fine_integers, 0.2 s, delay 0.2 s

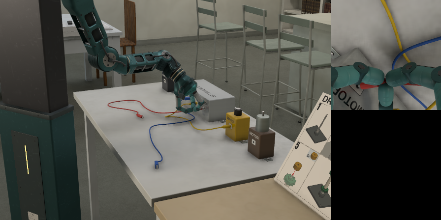R 473 -269 894, 28 -20 -94, 21 97 -15, 5, tips 0 -11 137, 8 5 136, -10 6 137. Base. Camera -1144 -1069 1538, 82 47 -34, 50 -87 0
47269,-26924,89358,2671,28168,-2587,475,0,-1143,13696,807,466,13593,-977,564,13701,0,0,0

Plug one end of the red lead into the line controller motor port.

47801,-27317,89312,2659,28170,-2581,308,0,-1020,13634,856,436,13613,-830,437,13566,4,0,-1
